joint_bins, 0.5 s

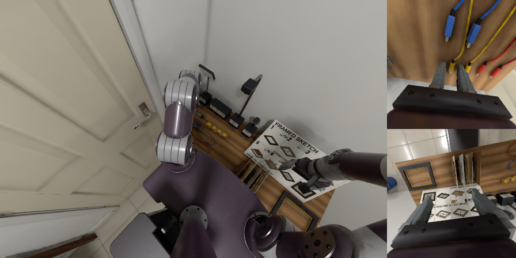R joints 2 3 22 128 0 27 -2, 321 -199 333, 0 0 -100, 0 100 0, 94. L joints 33 57 51 60 117 -11 -61, 368 435 24, 0 21 -98, -100 1 0, 28. Torso joints 853. Base. Camera -12 44 928, 33 30 -90, 67 -74 0

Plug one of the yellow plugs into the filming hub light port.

128 128 128 128 128 128 128 255 128 131 127 126 128 128 128 77 128 128 128 128
